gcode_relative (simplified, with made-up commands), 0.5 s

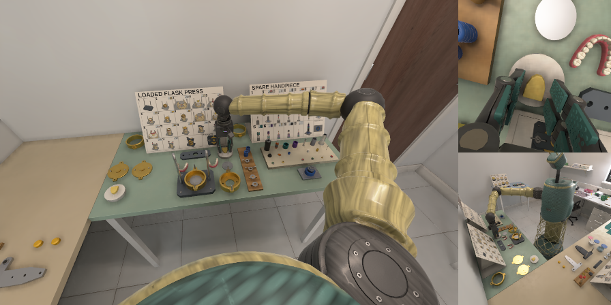R 696 -400 819, -1 0 -100, 43 90 0, 39. Base. Head -33 44. Camera 119 -47 1435, 60 -40 -70, -55 -83 0

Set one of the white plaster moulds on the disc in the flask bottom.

G91 G1 X-0.4 Y-0.6 Z-2.3 A0.0 B0.0 C0.0 S0.0
